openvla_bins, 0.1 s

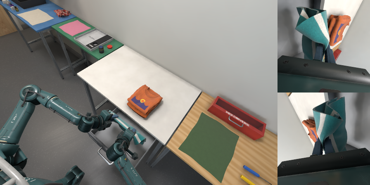R -31 222 793, 34 -16 93, -47 83 31, 8. L -140 150 837, 53 0 85, 48 -83 -30, 8. Base. Camera 1690, 9 -60 -80

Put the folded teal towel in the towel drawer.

129 129 132 127 126 129 12 129 129 132 126 128 129 15 128 128 128
